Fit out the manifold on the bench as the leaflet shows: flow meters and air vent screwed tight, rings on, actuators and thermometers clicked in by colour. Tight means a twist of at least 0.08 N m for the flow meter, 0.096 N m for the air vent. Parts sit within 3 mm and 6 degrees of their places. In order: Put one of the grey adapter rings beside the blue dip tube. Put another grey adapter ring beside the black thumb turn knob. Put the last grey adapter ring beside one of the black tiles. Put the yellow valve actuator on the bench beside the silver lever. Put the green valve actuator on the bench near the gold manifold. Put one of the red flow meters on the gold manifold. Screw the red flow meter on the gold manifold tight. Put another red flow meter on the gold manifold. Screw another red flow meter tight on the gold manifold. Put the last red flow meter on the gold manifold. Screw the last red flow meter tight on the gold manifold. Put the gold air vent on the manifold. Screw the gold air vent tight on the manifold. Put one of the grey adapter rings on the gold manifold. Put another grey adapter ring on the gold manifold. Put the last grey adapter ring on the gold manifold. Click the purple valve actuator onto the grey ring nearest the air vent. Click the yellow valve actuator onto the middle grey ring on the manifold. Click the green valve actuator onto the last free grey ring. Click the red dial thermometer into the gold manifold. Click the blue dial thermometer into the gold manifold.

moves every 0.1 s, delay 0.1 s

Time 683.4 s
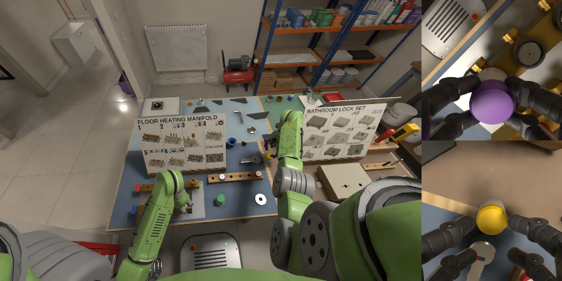C554 R585685365500600501543501410031t519477647i518523646m482523647r482477647e562617292 L468682295499600501423499564021t519519645i518482645m482483645r482518645e445632222 E494554

R500525500499500500500 Lt498479491i509529486m509528486r509471486
R499530501 Lt498479490i509531485m509529485r508470485
R499528501 Li509530485m509529485r509470485
R499522500 Li509530485m509529485r509470485
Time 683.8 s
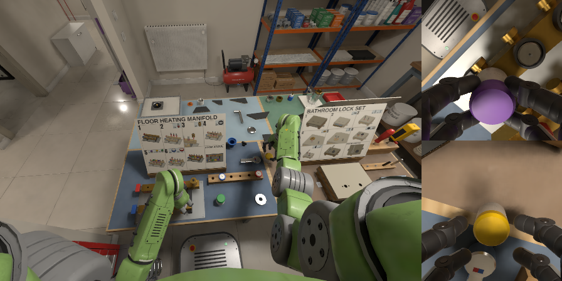C554 R585695365500600499543499410044t519470647i518530647m482530647r482470647e562620294 L468682295499600501423499564021t519519645i518482645m482483645r482518645e445632222 E494554

R500513499 Li509531484m509529485r509470485
R500506500 Lt498478490i509531484m509530485r509470485
Li509531484m509530485r508469485
Li509531484m509530485r509469485
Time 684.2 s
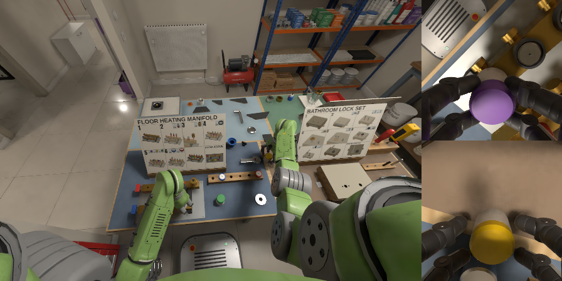C554 R585700365500600500543500410044t519470647i518530647m482530647r482470647e563621294 L468682295500600501423499564021t519519645i518482645m482483645r482518645e445632222 E494554

Li509531484m509530485r509470485
Li509531484m509529485r509470485
Li509531484m509529485r509470485
Li509531484m509529485r509470485
Li509531484m509529485r509470485
R500499501 Lt498479490i509531484m509529485r509470485
Li509531484m509529485r509470485
Li509531484m509529485r509470485
R499502500 L500500500500500500500t498478490i509531484m509530485r509469485
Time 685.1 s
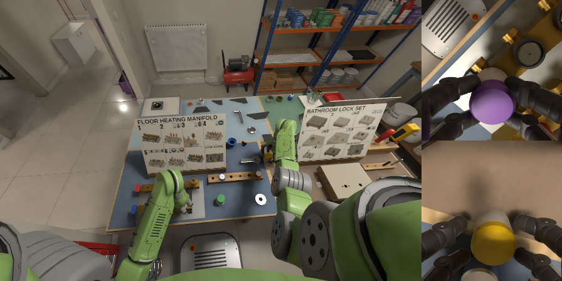C554 R585700366500600500543500410044t519470647i518530647m482530647r482470647e563621294 L468682295500600501423499564021t519519645i518482645m482483645r482518645e445632222 E494554

Li509531484m509530485r509469485
Li509531484m509530484r509469484
L500500500i509531484m509530484r509469484
Li509531484m509530484r509469484
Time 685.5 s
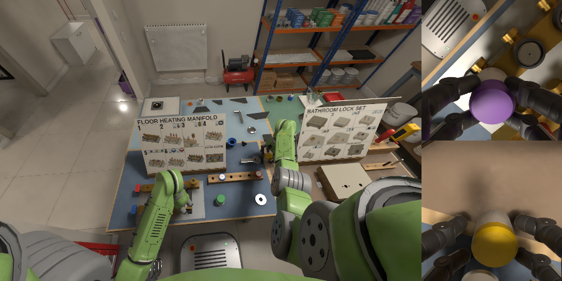C554 R585700365500600500543500410044t519470647i518530647m482530647r482470647e563621294 L468682294500600501423499564021t519519645i518482645m482483645r482518645e445632221 E494554

L500499499i509531484m509530484r509469484
Li509531484m509530484r509469484
R500499499 Li509531484m509530484r509469484
Li509531484m509530484r509469484
Li509531484m509530484r509469484
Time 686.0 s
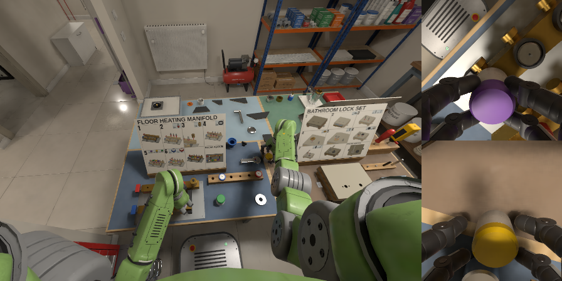C554 R585700365500600500543500410044t519470647i518530647m482530647r482470647e563621293 L468682294500600501423499564021t519519645i518482645m482483645r482518645e445632221 E494554

Li509531484m509530484r509469484
Li509531484m509530484r509469484
Li509531484m509530484r509469484
Rt500504500i500497500m500497500r500504500 Lt499484494i505524490m505522490r505477490
Rt500509500i500491500m500491500r500509500 Lt500495499i502507498m502507498r502493498
Rt500504499i500494499m500494499r500506499 Lt500501500i500499500m500499500r500501500
Rt500516495i500477493m500477493r500523493 Lt500501500i500499500m500499500r500501500
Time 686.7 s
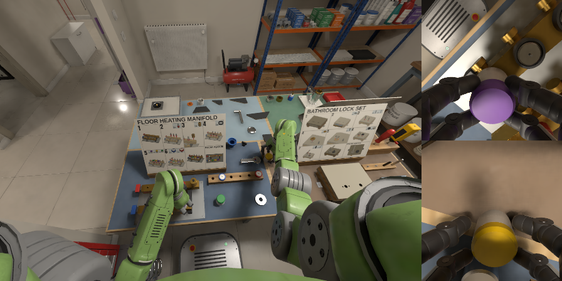C554 R585700365500600500543500410032t519476647i518524646m482525647r482476647e563621293 L468682294500600501423499564023t519520646i518481645m482482645r482519646e445632221 E494554

Rt500504500i500497500m500497500r500503500 Lt499502500i500498500m500498500r500501500
Ri500501501m500501501r500498501 Lt499502500i500498500m500498500r500502500
Rt500508498i500486496m500487496r500515495 Lt499505500i500495500m500494500r500506500
Rt500521490i500467484m500467484r500533483 Lt500506500i500494500m500492500r500508500
